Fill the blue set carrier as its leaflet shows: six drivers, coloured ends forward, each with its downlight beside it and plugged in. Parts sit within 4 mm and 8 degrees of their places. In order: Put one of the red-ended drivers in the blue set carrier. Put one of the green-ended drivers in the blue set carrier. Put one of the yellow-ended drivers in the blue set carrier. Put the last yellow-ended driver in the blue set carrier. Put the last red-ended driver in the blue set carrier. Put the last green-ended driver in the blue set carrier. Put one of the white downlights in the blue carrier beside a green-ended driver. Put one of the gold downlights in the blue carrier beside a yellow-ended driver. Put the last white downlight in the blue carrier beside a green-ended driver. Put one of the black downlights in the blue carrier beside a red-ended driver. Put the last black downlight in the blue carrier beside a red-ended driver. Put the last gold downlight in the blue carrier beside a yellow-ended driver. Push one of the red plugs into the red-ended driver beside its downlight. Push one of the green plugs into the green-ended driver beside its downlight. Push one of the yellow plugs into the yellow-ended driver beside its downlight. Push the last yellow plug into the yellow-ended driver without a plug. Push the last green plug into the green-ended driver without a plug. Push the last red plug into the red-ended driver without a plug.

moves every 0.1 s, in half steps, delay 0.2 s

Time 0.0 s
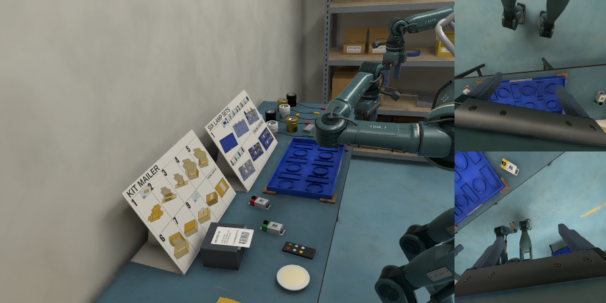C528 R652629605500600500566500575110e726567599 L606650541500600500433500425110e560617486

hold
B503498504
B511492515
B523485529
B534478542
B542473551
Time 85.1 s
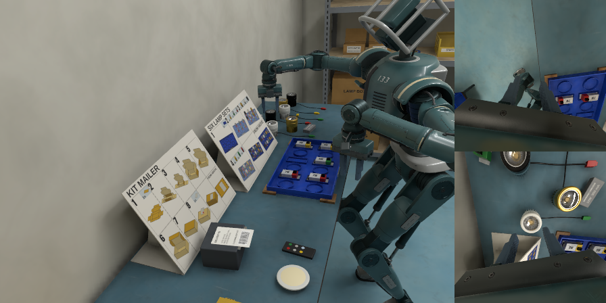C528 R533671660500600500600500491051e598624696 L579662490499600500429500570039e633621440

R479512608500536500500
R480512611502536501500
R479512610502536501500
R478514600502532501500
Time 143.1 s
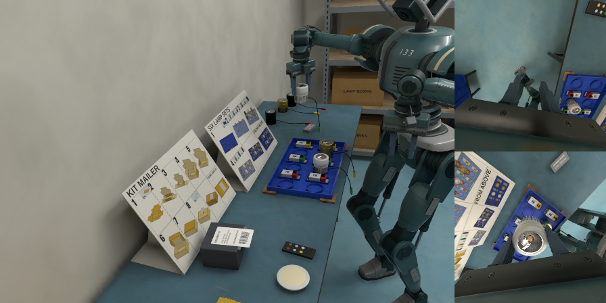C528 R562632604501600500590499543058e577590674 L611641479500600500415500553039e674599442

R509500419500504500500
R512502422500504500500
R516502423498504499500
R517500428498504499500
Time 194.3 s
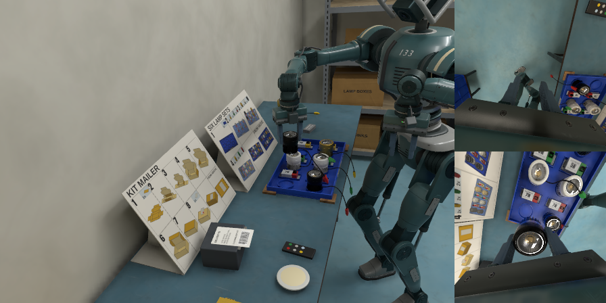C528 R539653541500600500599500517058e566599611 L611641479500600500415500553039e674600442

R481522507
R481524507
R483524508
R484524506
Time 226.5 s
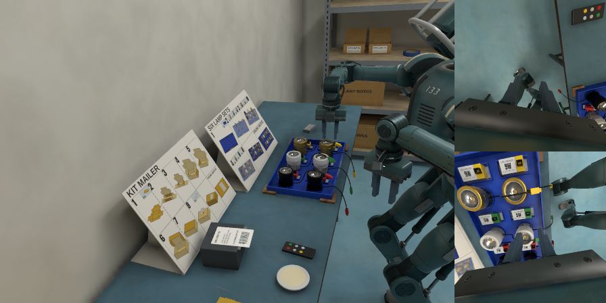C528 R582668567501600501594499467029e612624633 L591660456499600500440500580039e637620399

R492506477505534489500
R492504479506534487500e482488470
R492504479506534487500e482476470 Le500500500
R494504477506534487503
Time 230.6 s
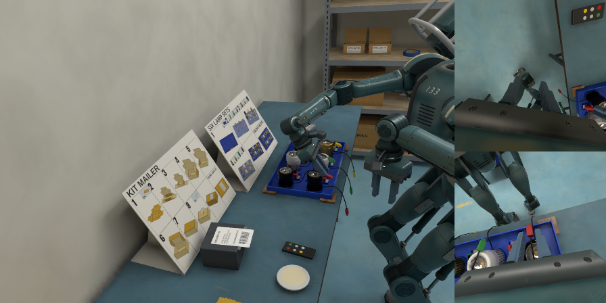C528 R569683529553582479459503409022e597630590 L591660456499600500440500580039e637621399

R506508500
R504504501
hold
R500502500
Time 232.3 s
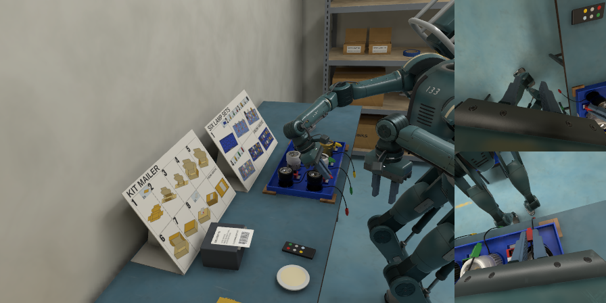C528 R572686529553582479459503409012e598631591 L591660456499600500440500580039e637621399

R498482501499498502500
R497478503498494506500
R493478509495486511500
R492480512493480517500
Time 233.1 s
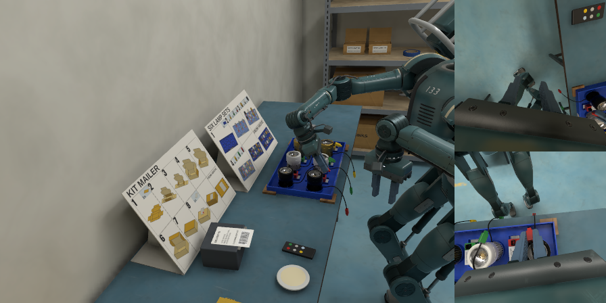C528 R569679532543589482477491403012e597626597 L591660456499600500440500580039e637621399

R489496518491472524500
R488496519489472524500
R488498521489472524500
R488498519489474524500
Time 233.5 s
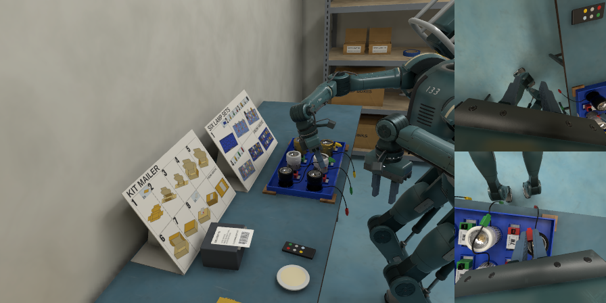C528 R567678536530594483499482402012e598624604 L591660456500600500440500580039e637621399

R487496517491472524500
R487496517491472523500
R487496517489472524500
R489496518489474524500
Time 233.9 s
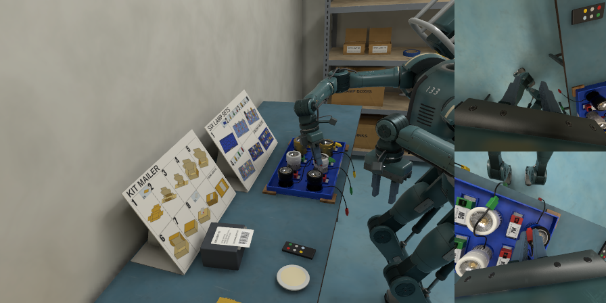C528 R564677540517597481523477405012e600623611 L591660456500600500440500580039e637621399

R489498518489474524500
R487500517491474523500
R483502516491472523500
R483504514489472524500
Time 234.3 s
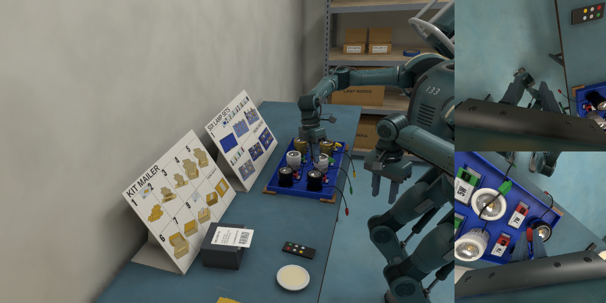C528 R562677544505597475545476414012e603624618 L591660456499600500440500580039e637621399

R483504516489472524500
R483504516491474524500
R483504516491474524500
R483504516489472524500
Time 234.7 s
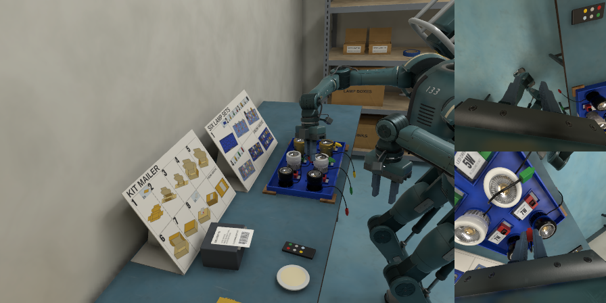C528 R558677547493595468565480427012e607626625 L591660456499600500440500580039e637621399

R483504516489472524500
R483504514490474522500
R483502514491474524500
R483504514491474524500
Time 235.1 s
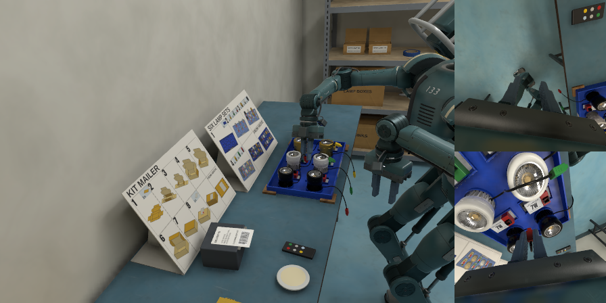C528 R554678550485590459581488443012e611629631 L591660456499600500440500580039e637621399

R483504514490476520500
R484506512491478516500
R482512513495486511500
R478518510498494506500
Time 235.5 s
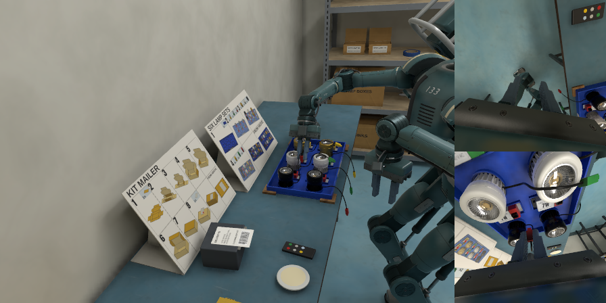C528 R551679553480585451590497457012e614632634 L591660456499600500440500580039e637621399

R479518508
R482518505
R488520505
R493522504
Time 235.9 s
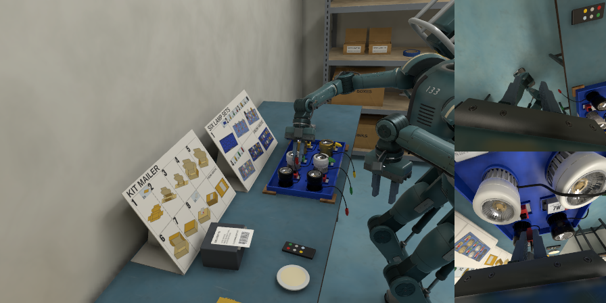C528 R547683555479583448592500462012e614635634 L591660456499600500440500580039e637621399

R498518501
R500512500
R500506500
hold
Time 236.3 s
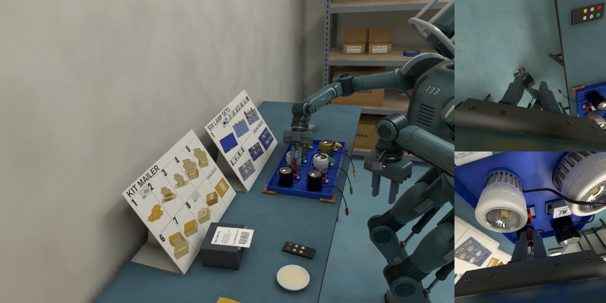C528 R546686555479583449592500462012e614637633 L591660456499600500440500580039e637621399

hold
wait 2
R500502500498500501500
R500506500
R498510499495500503500
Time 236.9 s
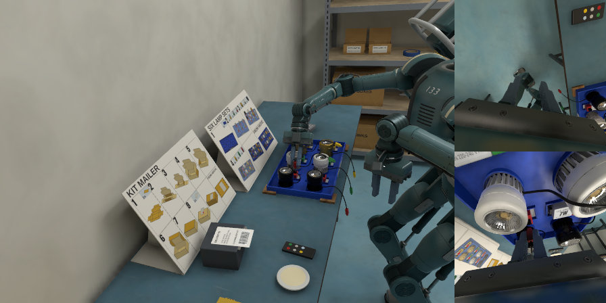C528 R546687555479583448592500462012e614637633 L591660456499600500440500580039e637621399

R498510499493498504500
R498510499
R500506500496500501500
R500504500
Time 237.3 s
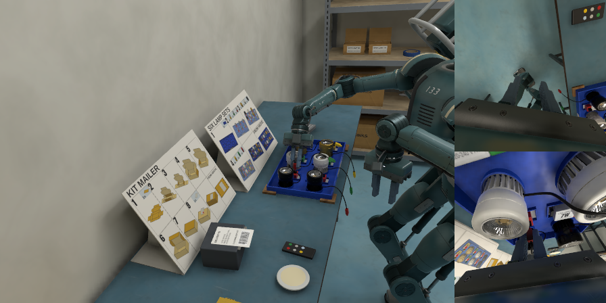C528 R546689555477580445593500462012e615639634 L591660456500600500440500580039e637621399

hold
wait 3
R500502500
R501504498
R501506498
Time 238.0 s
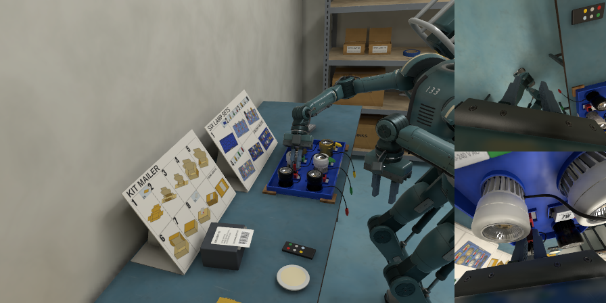C528 R546689555477580444593500462012e616640634 L591660456499600500440500580039e637621399

R501506498
R500508500
R500510500
R500512500
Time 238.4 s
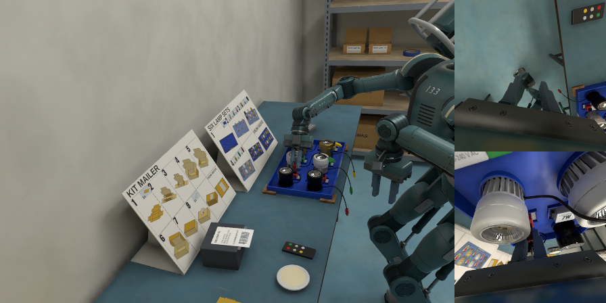C528 R546690555477580444593500462012e616641634 L591660456499600500440500580039e637621399

R501514498
R501514498
R501514498
hold
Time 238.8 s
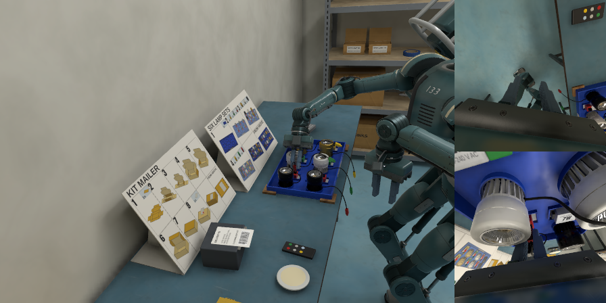C528 R546691555477579444593500462012e616641634 L591660456499600500440500580039e637621399

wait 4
R501516498
hold
R500518500
R500516500
R500518500
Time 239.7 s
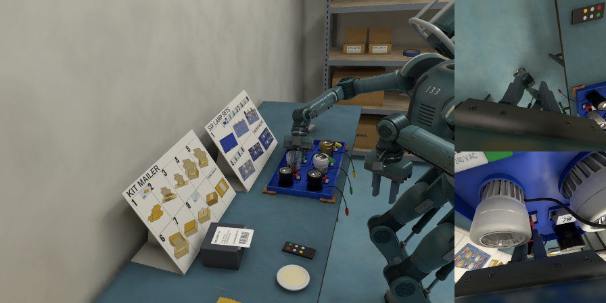C528 R546691555477579444593500462012e616642634 L591660456499600500440500580039e637621399

hold
hold
hold
R500520500
hold
hold
hold
R500522500
R500524500
R500526500
hold
R501526498
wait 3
R500524500
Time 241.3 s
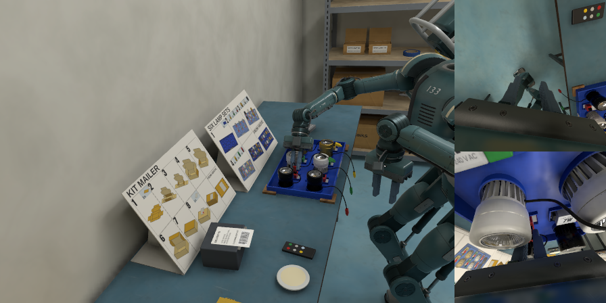C528 R546691555476579443593501462012e616642634 L592660456499600500440500580039e637621399

R500520500
R501514498
R501510498
R501504498
R501500498
R501496498e498490501
R501494498
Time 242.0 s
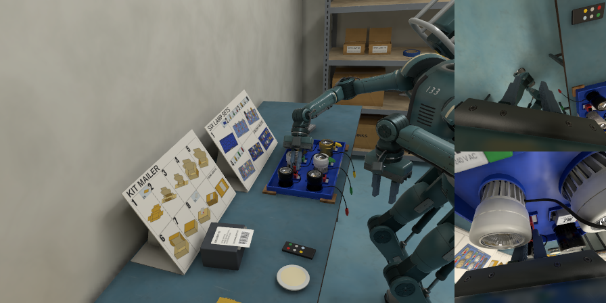C528 R546691555477580444593500462012e616641634 L591660456500600500440500580039e637621399

R498492499
hold
hold
hold
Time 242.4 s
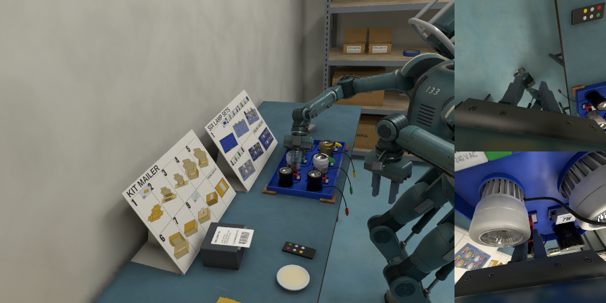C528 R546691555477580444593500462012e616640634 L591660456500600500440500580039e637621399

hold
R501504498
R501508498
hold
R500504500
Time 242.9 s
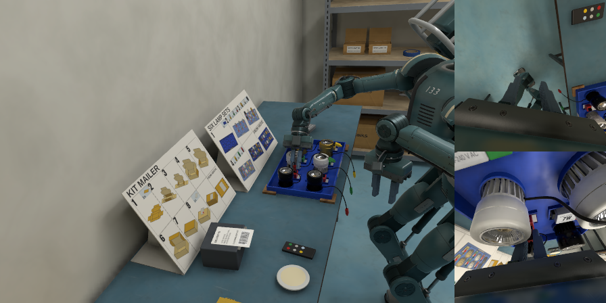C528 R546691555477580444593500462012e616640634 L591660456499600500440500580039e637621399

hold
hold
R500500500500500500514
R500500500500500500508
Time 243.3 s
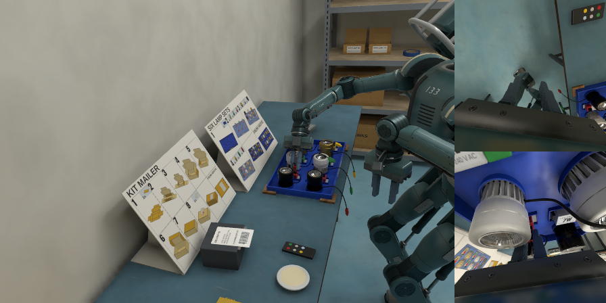C528 R546691555477580444593500462012e616640634 L591660456499600500440500580039e637621399

hold
hold
hold
hold
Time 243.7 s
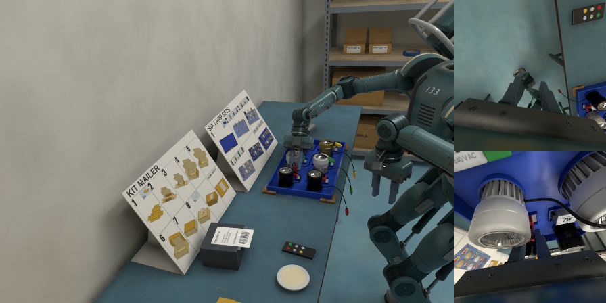C528 R546691555477580444593500462020e616640634 L591660456500600500440500580039e637621399

R501494502
R503484505
R504470509500500500504
R507460512501502498500
R511454512500510492500
R517454507502518486497
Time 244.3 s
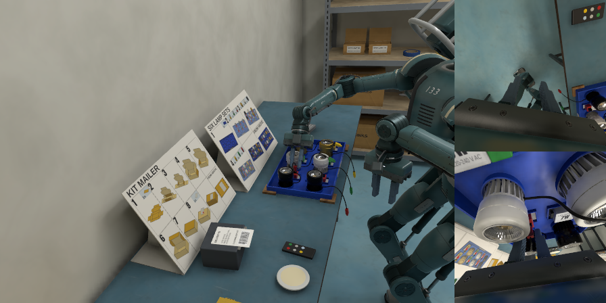C528 R546687557477580444593500462024e617638636 L591660456500600500440500580039e637621399

R522454504503522482500
R524458503504526480500
R524468503502528478500
R522480502503528476500
